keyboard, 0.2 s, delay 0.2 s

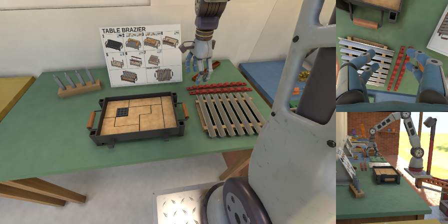R 124 338 507, 0 100 -1, -36 1 93, 69, tips 19 -44 147, 18 40 146, -18 40 146, -18 -41 146. Base. Camera 503, 0 76 65, 100 0 0

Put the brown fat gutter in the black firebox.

> d19 f7 w39 q4 x2 thumb 1 3 0 index 0 -4 0 middle 0 -4 0 ring 0 3 0
